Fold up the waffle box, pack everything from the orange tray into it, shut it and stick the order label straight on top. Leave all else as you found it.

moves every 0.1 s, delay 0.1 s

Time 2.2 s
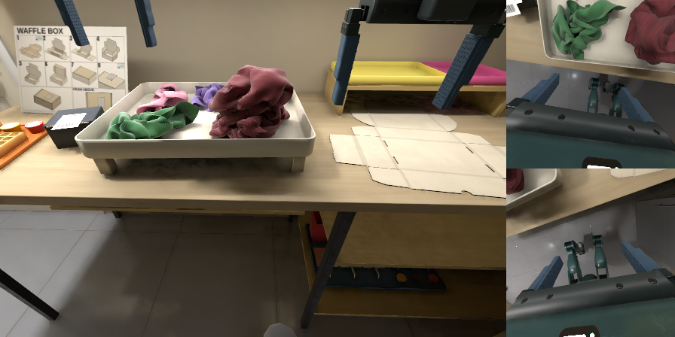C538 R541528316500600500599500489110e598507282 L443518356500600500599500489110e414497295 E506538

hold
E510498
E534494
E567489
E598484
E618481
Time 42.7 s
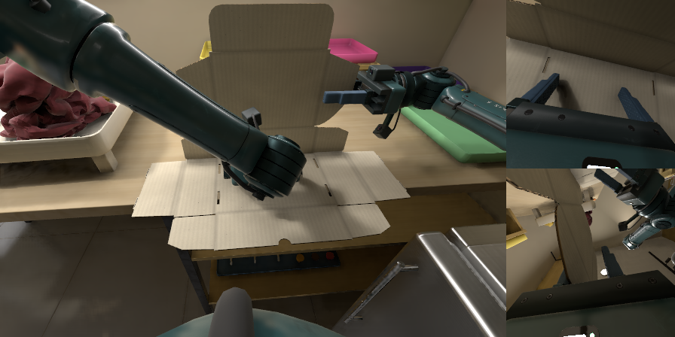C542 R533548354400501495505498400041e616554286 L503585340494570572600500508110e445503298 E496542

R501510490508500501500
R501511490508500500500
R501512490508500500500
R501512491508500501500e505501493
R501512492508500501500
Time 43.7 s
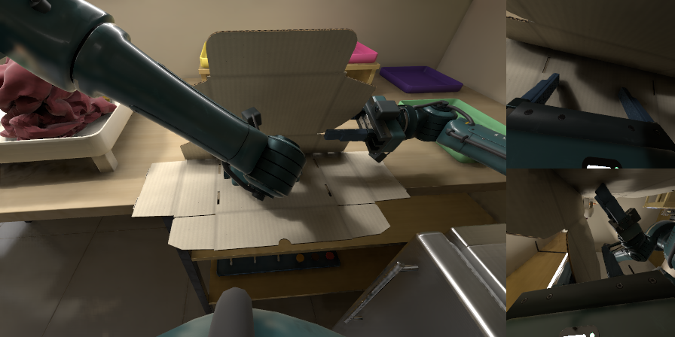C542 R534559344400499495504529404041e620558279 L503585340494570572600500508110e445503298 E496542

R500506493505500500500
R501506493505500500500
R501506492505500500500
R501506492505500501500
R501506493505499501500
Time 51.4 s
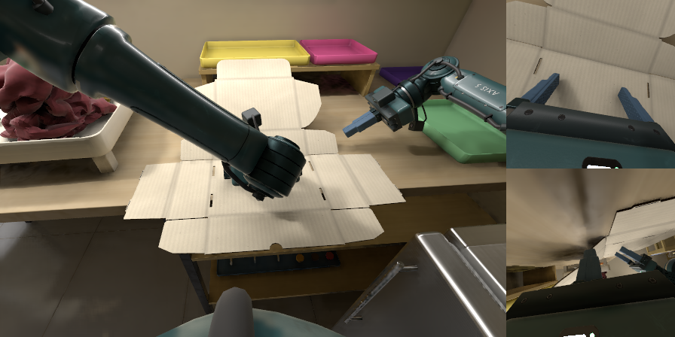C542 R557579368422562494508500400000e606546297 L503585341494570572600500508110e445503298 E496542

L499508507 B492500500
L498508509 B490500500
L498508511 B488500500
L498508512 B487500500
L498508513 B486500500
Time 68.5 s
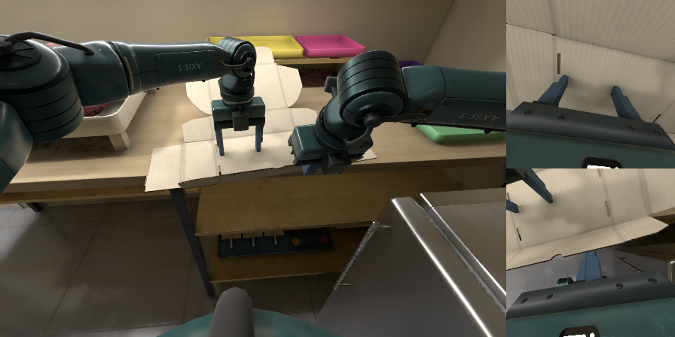C542 R527576332492591542598500518000e605531297 L492588361500600500598500518080e441526307 E496542

R503495511
R503496511
R504497511
R503498511
R503499511
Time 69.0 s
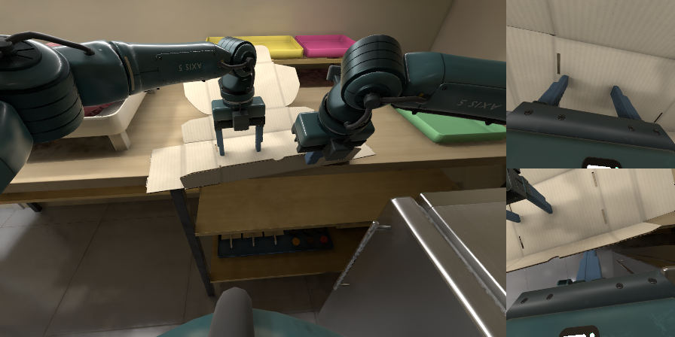C542 R529574338492591542598500518000e605530297 L492587362500600500598500518080e441526307 E496542

R500500511
R498501511
R497502511
R498504511
R498505511
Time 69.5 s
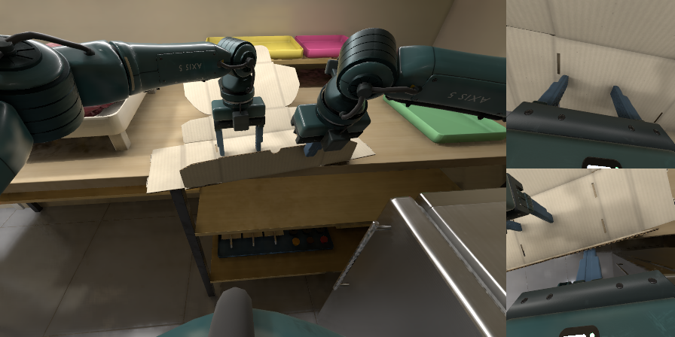C542 R529573343492591542598500517000e604531298 L492588362500600500598500518080e441526307 E496542

R498505510
R498507509e496499502
R498506510 Le500501500
R498506510
R498506509
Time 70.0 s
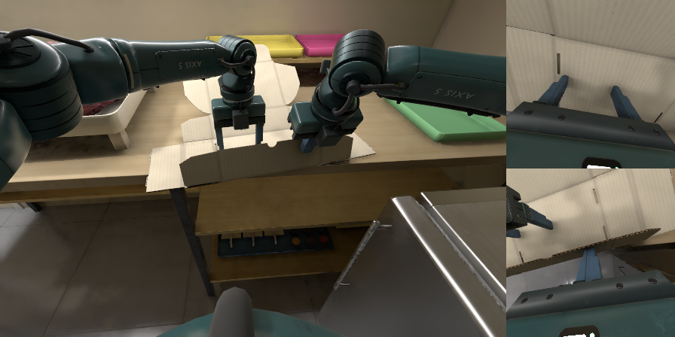C542 R528575348492591542598500517000e602530299 L492587362500600500598500518080e441525307 E496542

R498505506
hold
R499503501
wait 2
L499509499
L499510499
R500501503500497500500 L499511499
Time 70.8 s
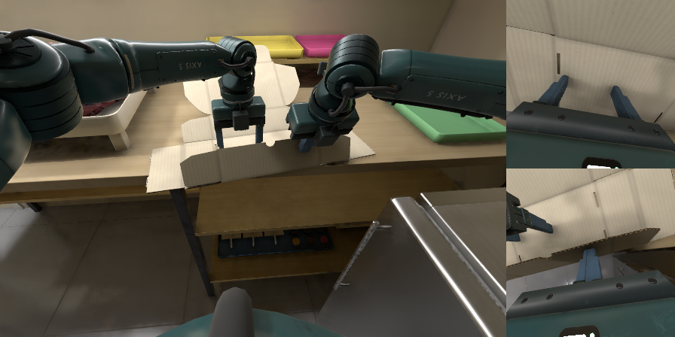C542 R528576349492590542598500517000e602531300 L492587362500600500598500518080e441525307 E496542

R501499506500493500500 L499512498
R500500508
R499503509
R498505509
R498506509500500500500
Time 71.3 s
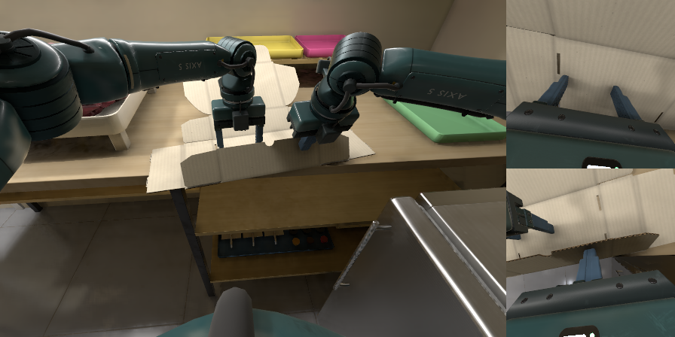C542 R528576352490590541597500523000e602531300 L492587362500600501598500518080e441525307 E496542

R498507508
R499507508
R499508508
R499508507
R499508506
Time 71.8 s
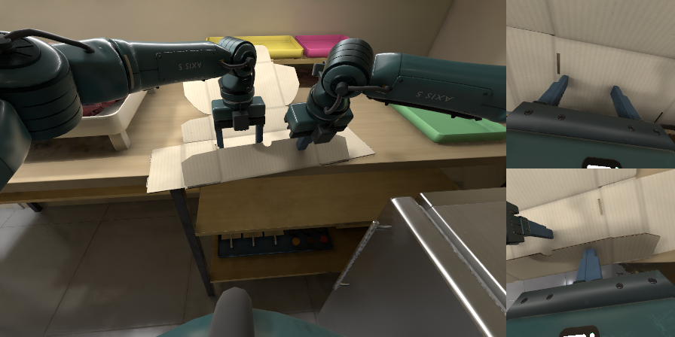C542 R527578355490590541597500524000e601532301 L492587362500600501598500518079e441525307 E496542

hold
hold
hold
hold
hold
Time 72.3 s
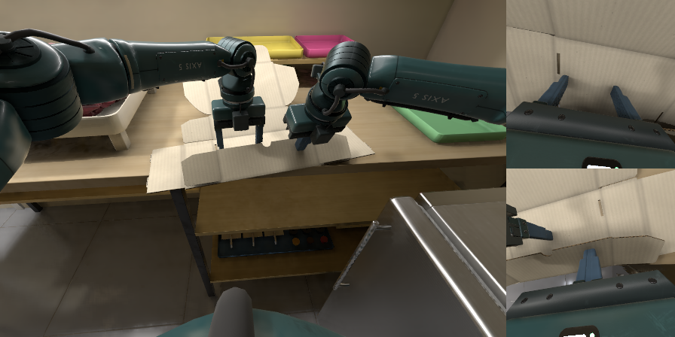C542 R527579355490590542597500524000e600533301 L492587362500600501598500518079e441525307 E496542

hold
hold
hold
hold
R500500500
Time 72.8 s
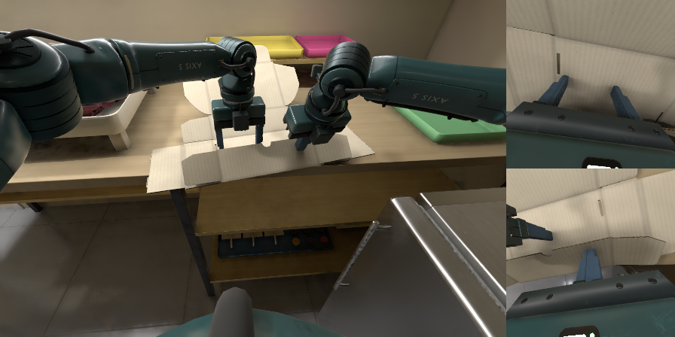C542 R527579355490590542597500524000e600533301 L492587362500600501598500518079e441525307 E496542

R501496498
R501494496
R501494495
R502495493
R502496493
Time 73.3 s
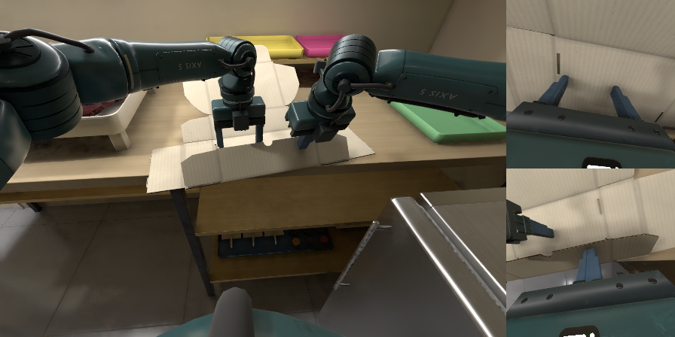C542 R528576353490590542597500523000e602531300 L492587362500600501598500518079e441525307 E496542

R502496493
R502497492
R502497492
R502498492
R501499492
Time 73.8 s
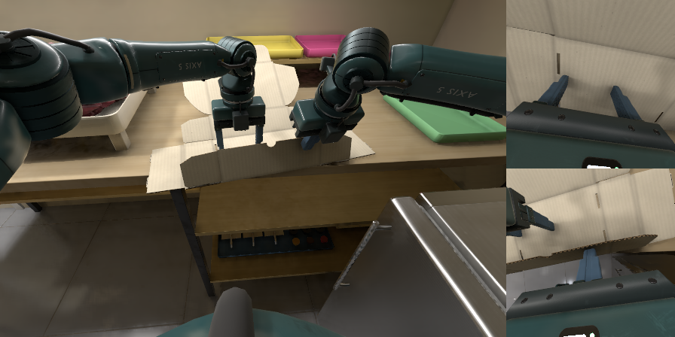C542 R529574348490590542597500523000e604530298 L492587362500600501598500518079e441525307 E496542

R501500491
R502501491
R502501491
R502502492
R502503492
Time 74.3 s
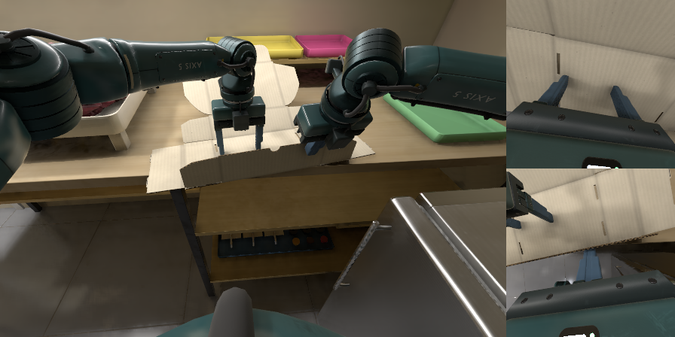C542 R530573342490590542597500524000e607530296 L492587362500600501598500518079e441525307 E496542

R502504492
R502504493
R501503496
hold
hold
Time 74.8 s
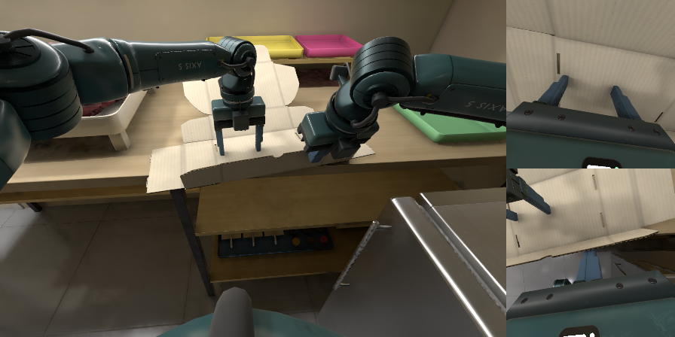C542 R531575339490590542597500523000e608531295 L492587362500600501598500518079e441525307 E496542

hold
hold
R500501501
R500502502
hold
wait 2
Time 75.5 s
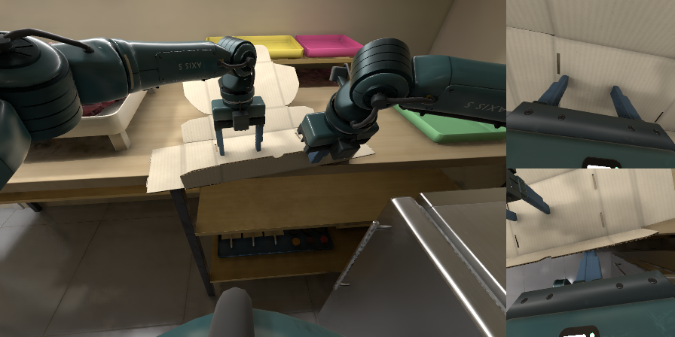C542 R531575339490590542597500523000e608531295 L492587362500600501598500518079e441525307 E496542

R501503497
R502506492
R502508491
R502508491
R502509491
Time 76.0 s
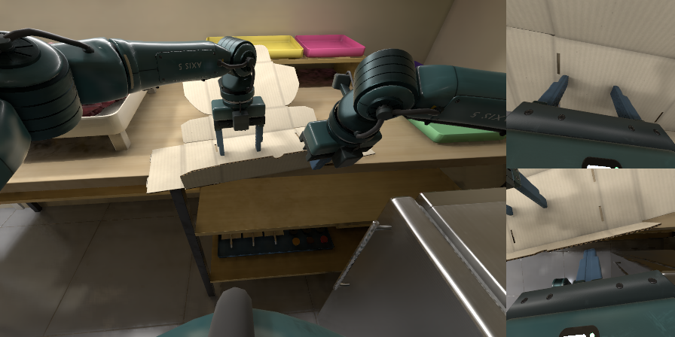C542 R532578335490590542597500524000e610532293 L492587362500600501598500518079e441525307 E496542

R502509492
R502510493
R502512492
R501512493
R501510494
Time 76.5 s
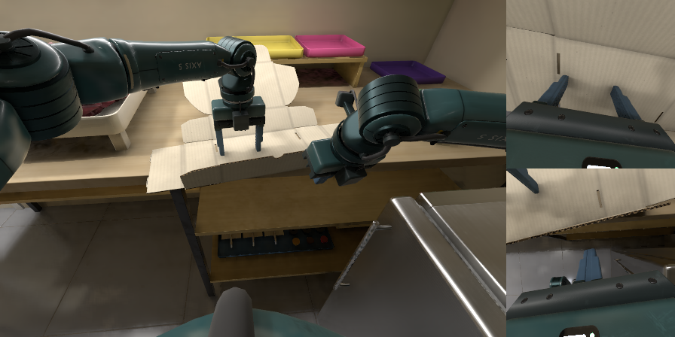C542 R533583330490590542597500524000e612535292 L492587362500600501598500518079e441525307 E496542

R501507497
hold
hold
hold
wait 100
R504500500497505504514
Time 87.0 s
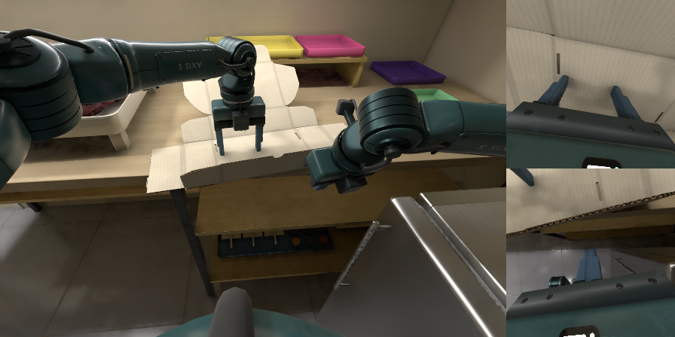C542 R533585329490590542597500523000e612536291 L492587362500600501598500518079e441525307 E496542

R508500500495510509511
R510500499495512511500
R509499499495512511509
R509499499494512510500
R510500499494513510511
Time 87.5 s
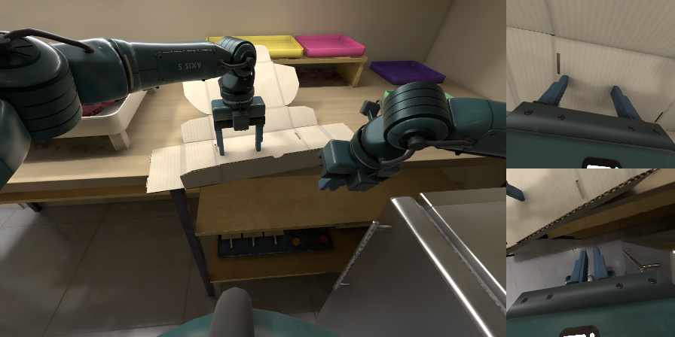C542 R538584328481591536598520502017e619538283 L492587362500600501598500518079e441525307 E496542

R509500499495513511500
R509500499495512511506
R509499500495512510500
R509500500494512510506
R509500499494512511500
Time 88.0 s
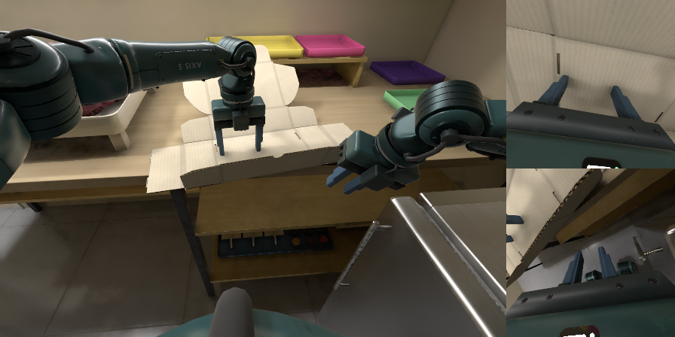C542 R543584328472590533591536479033e624540276 L492587362500600501598500518079e441525307 E496542

R510499499495512511506
R510499500495512510500
R509500500494512510505
R507501503492512509500
R506502506489511509506
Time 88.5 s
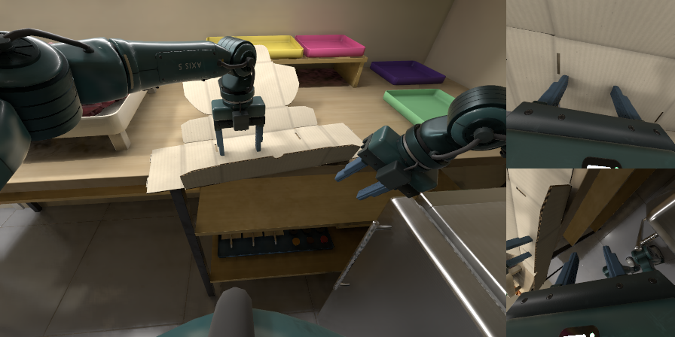C542 R548583327461587531572550452046e629541265 L492587362500600501598500518079e441525307 E496542

R505502507488510508500
R504502507488510508506
R504502507488511508500
R504502507488511508506
R504502506488510508500
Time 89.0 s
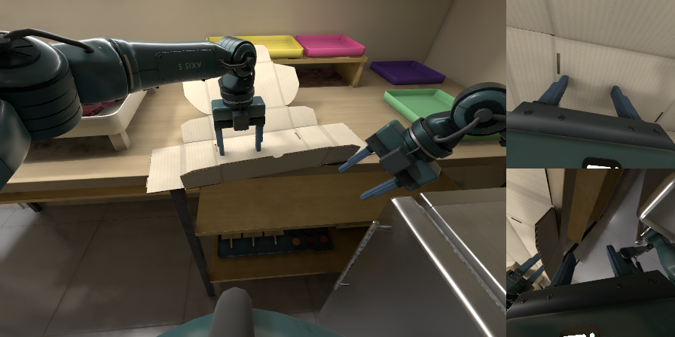C542 R551584330453586521554547430062e629542265 L492587362500600500598500518079e441525307 E496542

R505502506488510508505
R505502507488511508500
R504502507488511509506
R504502507489511509500
R505502507489510508500
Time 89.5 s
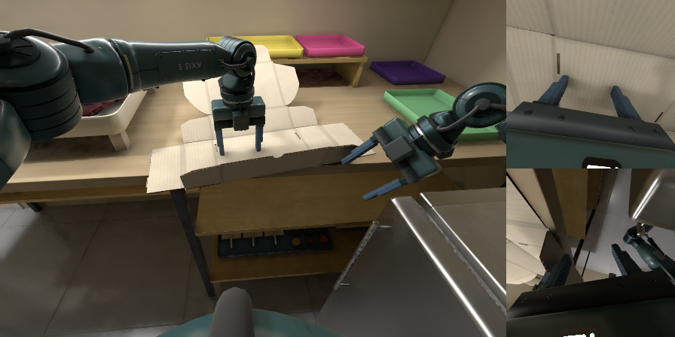C542 R553585334442581512531536412075e628543266 L492587362500600500598500518079e441525307 E496542

R503501504493506504500
hold
R500501501500500500500
hold
hold
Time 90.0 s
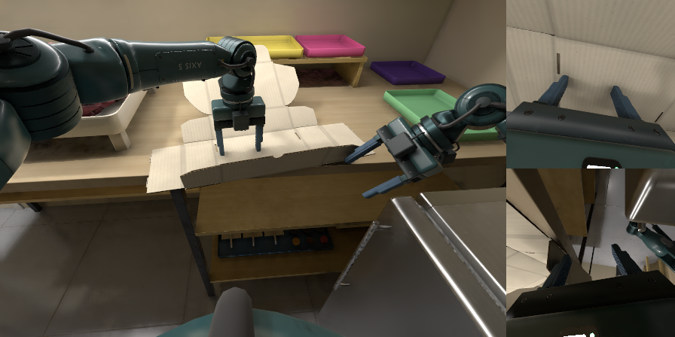C542 R554585335439578510522530407075e628543266 L492587362500600500598500518079e441525307 E496542

R498499507e498496506 Le499505501
R497497513
R497496513
R498497510
R498498509
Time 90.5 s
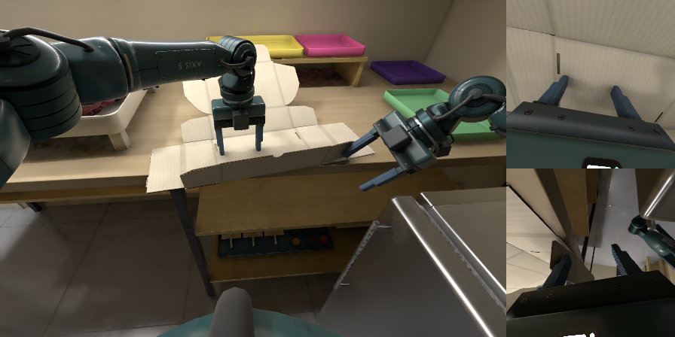C542 R553583339439578510523530407075e627542270 L492587362500600501598500518079e441524307 E496542

R498498509
R497498509
R496497509
R495497508
R495497508
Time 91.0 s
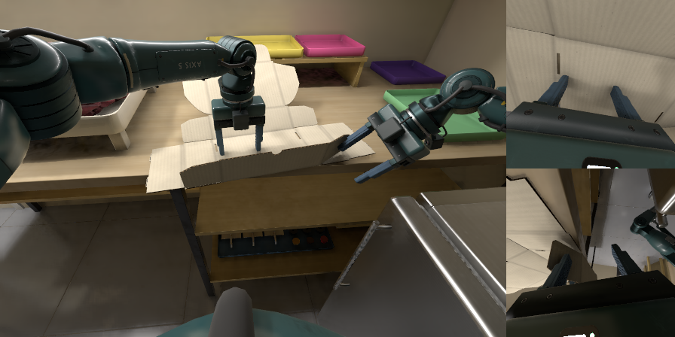C542 R552582343439578510523529407074e625542274 L492587362500600500598500518079e441524307 E496542

R494498508
R493498508
R492498507
R492498507
R491499506
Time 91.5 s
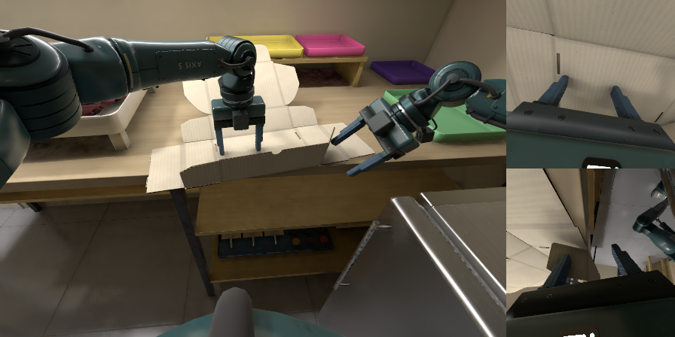C542 R548580347439578510523530407074e622542279 L492587362500600501598500518079e441524307 E496542

R491499505
R491499504
R490499503
R489500502
R489500501
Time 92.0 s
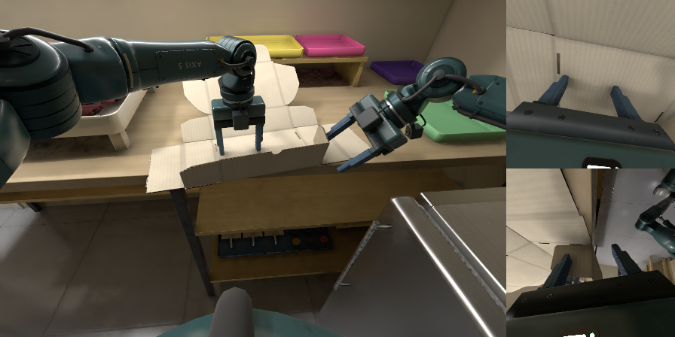C542 R543580348439578510522530407075e620541282 L492587362500600500598500518079e441524307 E496542

R490500501
R490501500500500500496
R490501501
R490500502500500500496
R490500503
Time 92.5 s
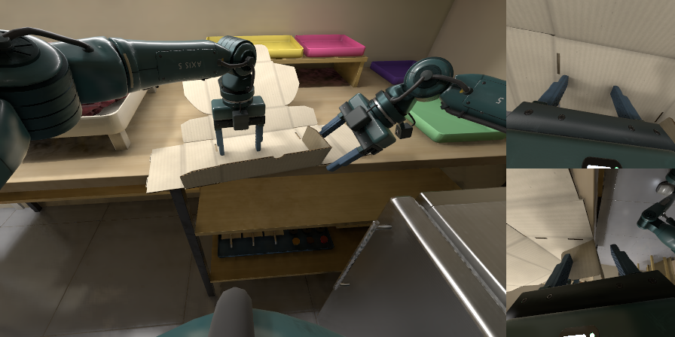C542 R537579349439578511522530407067e618541285 L492587362500600500598500518079e441524307 E496542

R490500502500499500496
R491500501
R490500500499500500496
R490500499
R492501497500500500496e498496502
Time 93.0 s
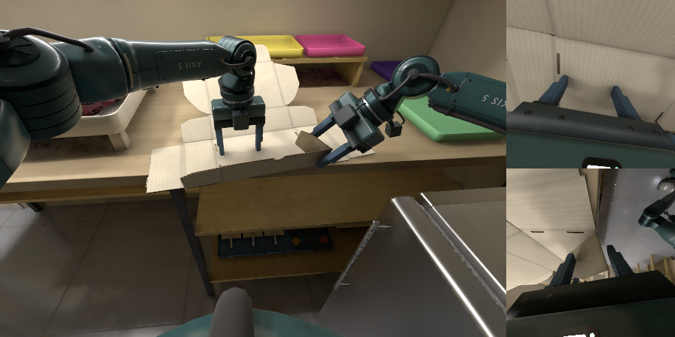C542 R533579349439578510523530407059e616541287 L492587362500600500598500518080e441524307 E496542

R493502496
R494502496500500500496
R496502498
R498501500500500500496
hold
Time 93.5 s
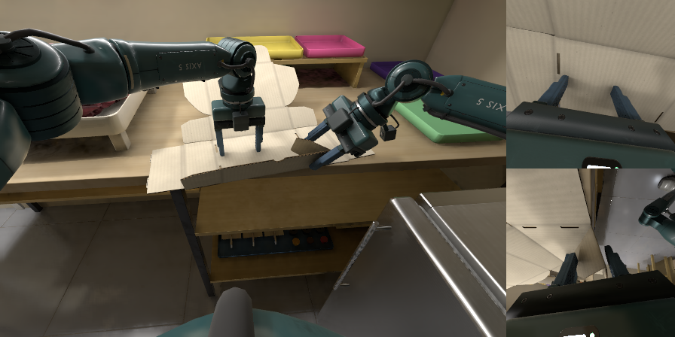C542 R530580347439578511522530407047e616541288 L492588362500600500598500518080e441525307 E496542

R500500501500500500496
hold
R500501501499500500496
hold
R500501501500500500494
